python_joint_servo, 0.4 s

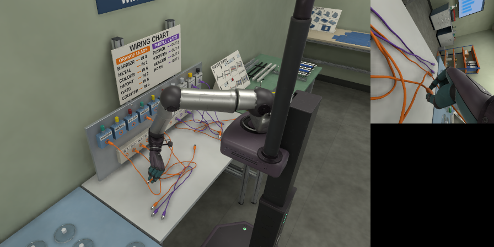R joints -39 85 -31 79 -91 -82 -31, 436 280 63, 16 56 -81, -95 32 4, 3, tips 15 33 124, 16 57 126, 6 45 62, -10 43 56, -22 42 51. Torso joints 931. Base. Camera -252 930 1055, 49 -66 -58, -81 -59 0
arm.servo_j([-0.674, 1.487, -0.536, 1.380, -1.595, -1.428, -0.542])
arm.gripper.move(0.003)
arm.move_thumb(0.015, 0.033, 0.124)
arm.move_index(0.016, 0.057, 0.126)
arm.move_middle(0.006, 0.045, 0.062)
arm.move_ring(-0.010, 0.043, 0.056)
arm.move_little(-0.022, 0.042, 0.051)
torso.move(0.931)
base.move(0.000, 0.000, 0.000)

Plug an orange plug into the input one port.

arm.servo_j([-0.683, 1.284, -0.463, 1.746, -1.154, -1.161, -0.517])
arm.gripper.move(0.000)
arm.move_thumb(0.016, 0.044, 0.121)
arm.move_index(0.018, 0.046, 0.122)
arm.move_little(-0.021, 0.042, 0.051)
